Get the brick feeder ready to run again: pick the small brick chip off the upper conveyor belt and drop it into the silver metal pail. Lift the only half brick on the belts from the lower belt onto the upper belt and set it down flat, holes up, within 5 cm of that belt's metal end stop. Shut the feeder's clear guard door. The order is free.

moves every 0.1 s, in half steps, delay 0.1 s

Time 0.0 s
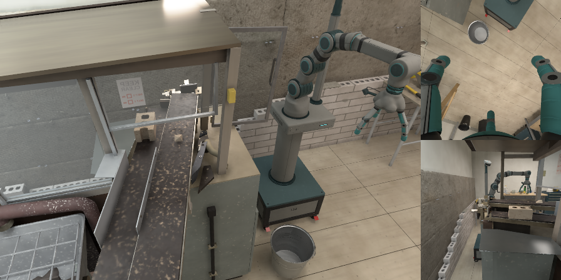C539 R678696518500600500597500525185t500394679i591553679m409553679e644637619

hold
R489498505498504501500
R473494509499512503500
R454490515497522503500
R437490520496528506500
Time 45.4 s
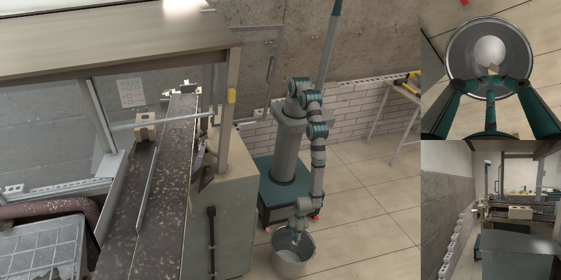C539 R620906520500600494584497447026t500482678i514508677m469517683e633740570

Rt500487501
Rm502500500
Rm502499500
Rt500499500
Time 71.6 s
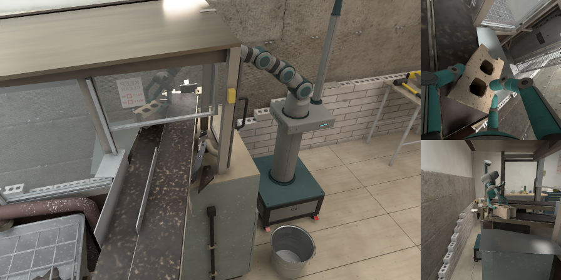C539 R414696573442561446423480560061t500428678i506503665m467526677e558662631

R503502523503506497500
hold
R500502511t501531495m506468490
Rt501531495
R497502503500500500500t501516499m507487496
R494500492499496503500t500501500m501500500
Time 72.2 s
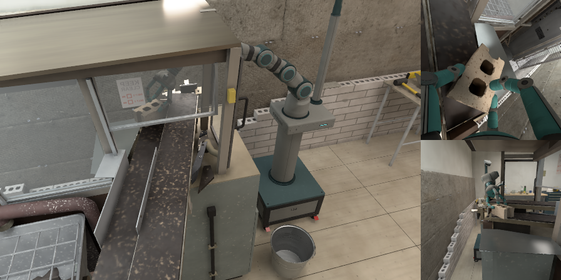C539 R414696576441563449424480562061t500428678i506503665m467526677e560660631

R490500482495494504500t500498500i502501500m498501500
R486502478495494504500t500496500i504502501m497502500
R487506480495494504500t500490500i519511507m484505501
R488508481495494504500t500481500i539523513m466514501
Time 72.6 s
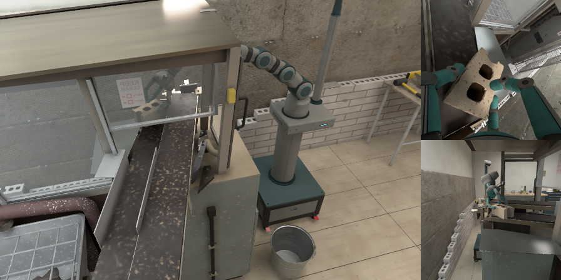C539 R413696573442560445423479560066t500426678i508504665m465529677e558662631

R491508489496496502500t500479500i549528513m458517499
R496502495498498501500t500489500i545526507m476509500
Rt500501500i529517501m493501500
Rt500509500i515509499
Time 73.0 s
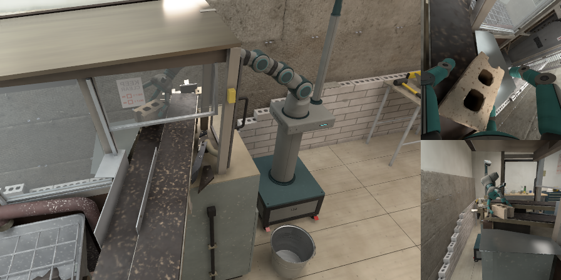C539 R411697570442558442421479558141t500404678i555532680m429542678e556666630

R501502502t500510500
R500500500t500521500i490494500m510494500
R500496500i490494500m510494500
Rt500512500i490494500m510494500
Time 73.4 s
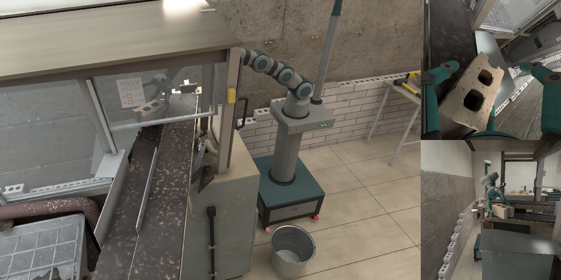C539 R411697570442558442421479558140t500418679i568539679m431540679e556666630

R499496498t500504500i490494500m510494500
R498500496t500502500i490494500m510494500
R499504498t500505500i490494500m510494500
Rt500508500i489494500m510494500
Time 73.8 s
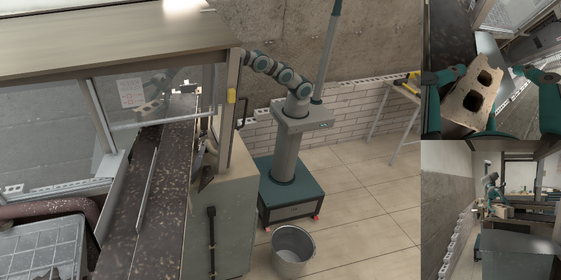C539 R411696570442558442421479558111t500430679i554531679m445532679e555666630

Rt500499500i489494500m510494500
Ri489494500m500499500
Ri489494500m498500500
R500500500t500501500i496498499m501498499
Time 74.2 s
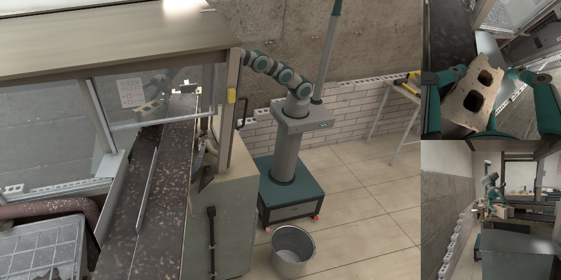C539 R411697570442558442421479558096t500430679i541524679m453528679e555666630

Rt500514499i488493495m517490496
Rt500526496i477487488m531482489
Rt500533494i471483484m537477484
Rt500532494i480488488m530476485
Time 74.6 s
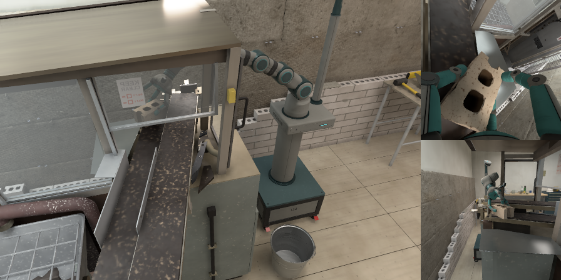C539 R411697570443558442421479558080t500433678i527516674m458529678e555666630

Rt500535493i488493495m529471485
Ri497498501m528469485
Rt500533493m527468485
Rm527467485
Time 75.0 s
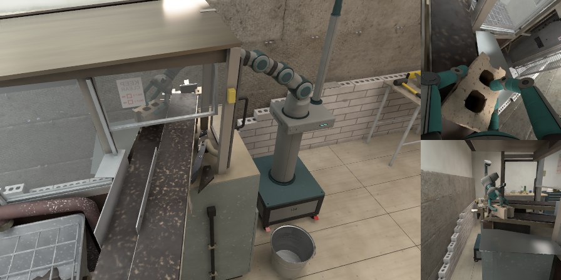C539 R411698569443558442421481558061t500435678i506503664m463531677e555666630

hold
R496488502m526466484
R496480502
R496464502500500504500i499500499m525465484
R499446503498500505500
R503428501496500506500
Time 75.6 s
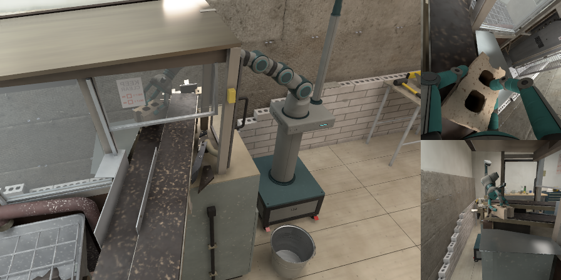C539 R410697570443558442421480558061t500435678i507504665m462531678e555667630

R506420504496502506500
R504422505493502505500
R503424503493500505500m526464483
R503436503495500504500
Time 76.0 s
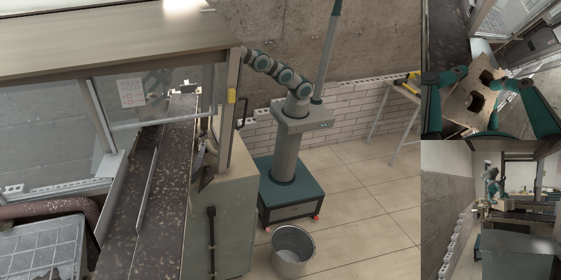C539 R411682570440554441422478559061t500435678i506504665m461530679e556665630

R505444502494502502500
R503456503496502502500
R503476501
R503494501m526464483
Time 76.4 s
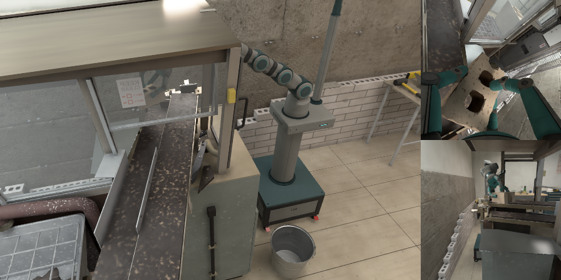C539 R411671570438550440423478561062t500435678i506504665m460529679e555666630

hold
hold
hold
hold
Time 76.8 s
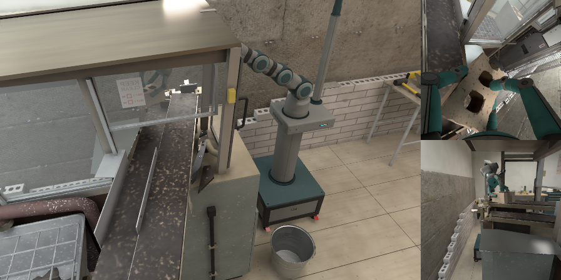C539 R411671570438550440423478560063t500435678i506504665m457528679e555666630

R504492500
hold
hold
hold
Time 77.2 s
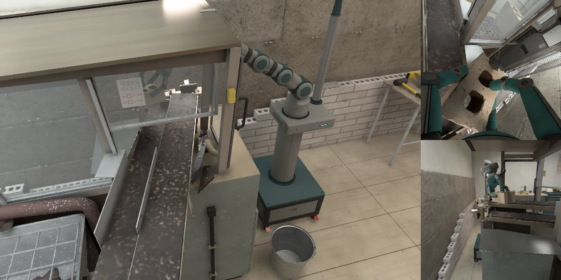C539 R411671570438550440423478560063t500435678i506504665m457528679e555666630

R526488504502492499500
R551484507506484498500
R567480510508476499500m538475481
R573486512510468498500
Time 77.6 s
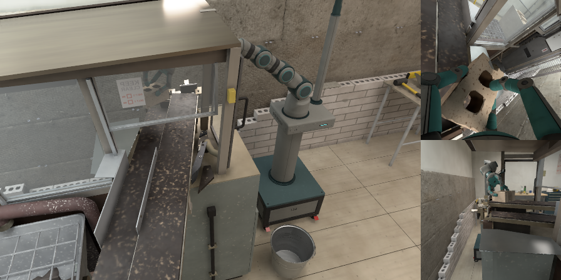C539 R418670570443552436419476554063t500435678i506504665m457528679e559661632

R569490514507466497500
R565490516506464498500m531468482
R564496516506462498500m527465483
R558498519504464498500
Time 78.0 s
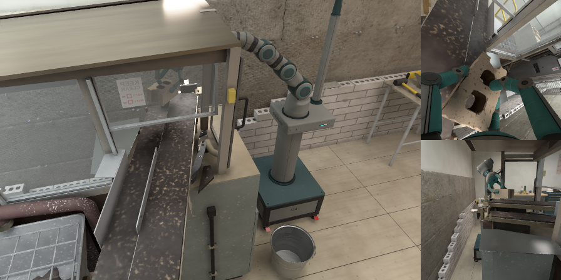C539 R433669573460555427408473530059t500437679i506504665m465534678e563654637

R554500518504466498500m526464483
R550502520503468497500
R540504518501476497500m525463483
R528504514501482497500
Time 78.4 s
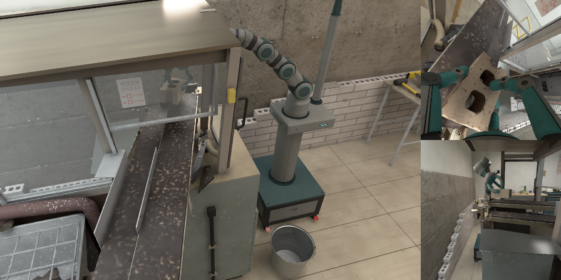C539 R444670576478557421404473508060t500437679i506504665m464533678e563654641

R523504512501486497500
R523506512501488497500
R521508513499490498500
R516510513499494498500m525464483
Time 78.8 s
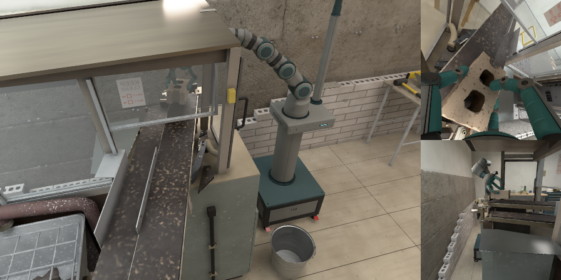C539 R449672578486557419404473498060t500436679i506504665m463532678e563654642

R511504511
hold
hold
Rm526464483
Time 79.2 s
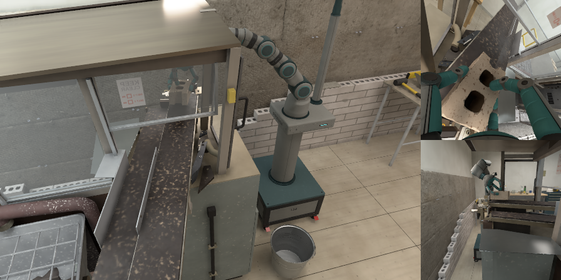C539 R451674580487557419404473497061t500436679i506504665m461531679e564652643

R501494502502500499500
R501498506504500498500
R503502512505500496500
R504506514504500494500
